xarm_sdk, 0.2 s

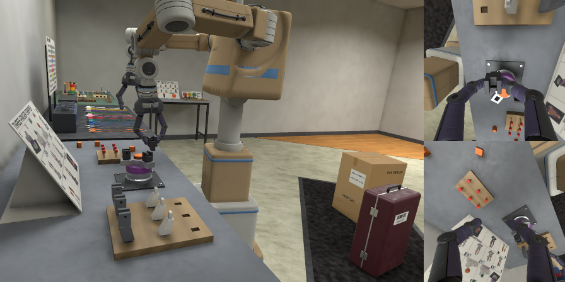R 428 -122 243, 10 20 -97, -88 48 1, 47, tips 0 -32 146, 0 32 147. L 335 202 183, -9 -8 -99, 96 25 -11, 21, tips 0 17 145, 0 -20 146. Base. Camera 354 1137 422, -23 -94 -24, -97 22 8
right.set_servo_cartesian([428.1, -122.2, 243.2, 179.6, 13.1, -118.5])
right.set_gripper_position(317)
right.move_thumb(0.0, -31.9, 146.4)
right.move_index(0.0, 31.7, 146.9)
left.set_servo_cartesian([334.8, 202.3, 182.8, -173.5, 3.3, 104.9])
left.set_gripper_position(141)
left.move_thumb(0.0, 17.2, 145.1)
left.move_index(0.0, -20.4, 145.9)
base.move(0.0, 0.0, 0.0)

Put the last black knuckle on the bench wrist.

right.set_servo_cartesian([428.0, -122.6, 243.1, 179.6, 13.2, -118.5])
right.move_thumb(0.0, -32.2, 146.0)
right.move_index(0.0, 31.6, 146.9)
left.set_servo_cartesian([346.6, 142.1, 186.3, -176.4, 3.4, 89.8])
left.set_gripper_position(41)
left.move_thumb(0.0, -10.7, 131.1)
left.move_index(0.0, 20.0, 122.6)
base.move(0.1, 0.0, 0.0)
